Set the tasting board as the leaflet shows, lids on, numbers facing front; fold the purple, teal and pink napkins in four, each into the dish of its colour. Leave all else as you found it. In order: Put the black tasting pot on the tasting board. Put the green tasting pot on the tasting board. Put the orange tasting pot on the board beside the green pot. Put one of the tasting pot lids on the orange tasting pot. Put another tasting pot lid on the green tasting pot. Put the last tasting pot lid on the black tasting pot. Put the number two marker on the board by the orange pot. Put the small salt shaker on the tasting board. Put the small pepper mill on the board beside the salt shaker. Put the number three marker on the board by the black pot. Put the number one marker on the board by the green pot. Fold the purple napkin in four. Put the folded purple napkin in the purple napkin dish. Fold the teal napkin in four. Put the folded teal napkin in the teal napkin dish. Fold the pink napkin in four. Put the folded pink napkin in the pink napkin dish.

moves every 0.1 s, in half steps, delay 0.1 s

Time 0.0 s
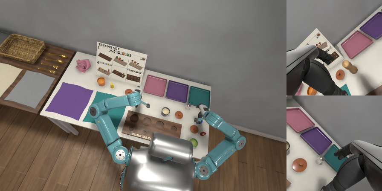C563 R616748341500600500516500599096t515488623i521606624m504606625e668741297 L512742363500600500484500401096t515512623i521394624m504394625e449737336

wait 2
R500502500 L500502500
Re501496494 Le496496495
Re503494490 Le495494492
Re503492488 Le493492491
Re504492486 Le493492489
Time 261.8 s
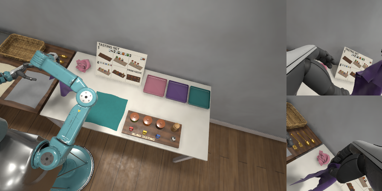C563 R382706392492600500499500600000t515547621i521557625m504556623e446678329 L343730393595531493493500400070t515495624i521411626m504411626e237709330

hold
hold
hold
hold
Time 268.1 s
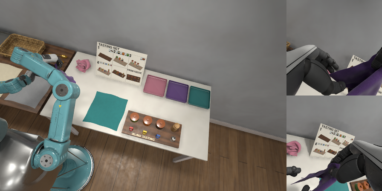C563 R382706392495600507578500563000t515547621i521557625m504556624e425668331 L369724395588537528530500405033t515478624i521430625m504429625e265726347

Lt500499500i500501500m501500500
Lt500496499i500503499m500501499
Lt500499500i500501500m500501500
Lt500497500i500502500
Lt500493499i500504499m500502500
Lt500500501i500501500m500501500
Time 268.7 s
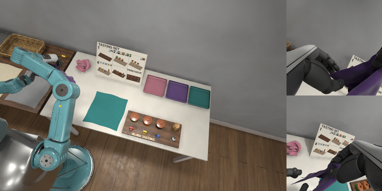C563 R383706392495600507578500563000t515547621i521557625m504556624e425668331 L369724395588537528530500405023t515472624i521435625m504434625e265726347

Lt500497500i500503500m500504500
Lt500498501i500502501
Li500503500m500504500
Lt500494498i500503499m500502499
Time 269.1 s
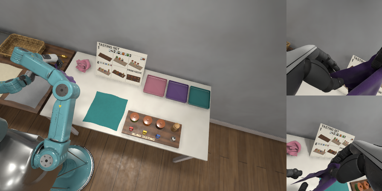C563 R383706392495600507578500563000t515547621i521557625m504556624e425668331 L369724395588537528530500405016t515468624i521438625m504437625e265726347

Lt500499500i500501500m500502500
Lt500496499i500502500m500501500
Lt501490497i500507498m500503499
Lt500498500i500503500m500503500
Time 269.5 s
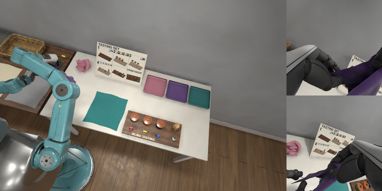C563 R382706392495600507578500563000t515547621i521557625m504556624e425668331 L369724395588537528530500405010t516465624i521440625m504440625e265726347

Lt499499501i500503501m500504501
hold
Lt499499501i500504500m500504500
Lt500497501i500506500m500506500
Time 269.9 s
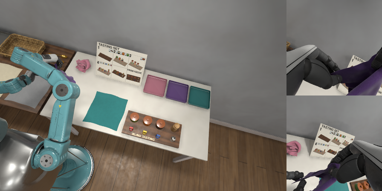C563 R382706392495600507578500563000t515547621i521557625m504556624e425668331 L369724395588537528530500405003t515462624i521444626m504443626e265726347

Lt500496500
Lt500495500i500506499m500505500
Lt500493499i500506498m500506499
hold
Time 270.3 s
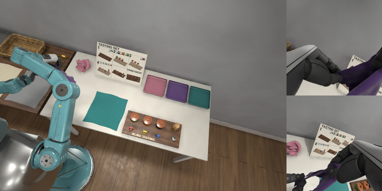C563 R382706392495600507578500563000t515547621i521557625m504556624e425668331 L369724395588537528530500405000t515460625i521448626m504449626e265726347

Lt501489496i499509497m500503498
Lt503479491i498516493m501506496
Lt504470485i497522490m501509494
Lt504470486
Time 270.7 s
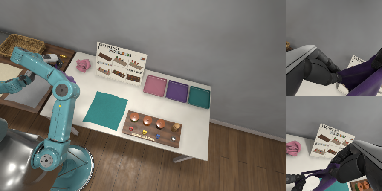C563 R382706392495600507578500563000t515547621i521557625m504556624e425668331 L369723395588537528530500405000t513459625i520449626m504451625e265726347

hold
hold
hold
hold
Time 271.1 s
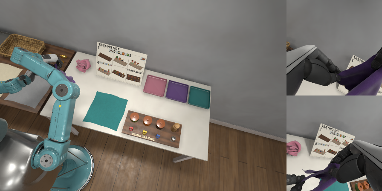C563 R382706392495600507578500563000t515547621i521557625m504556624e425668331 L369723395588537528530500405000t512457624i521452625m503451625e265726347

hold
hold
hold
hold
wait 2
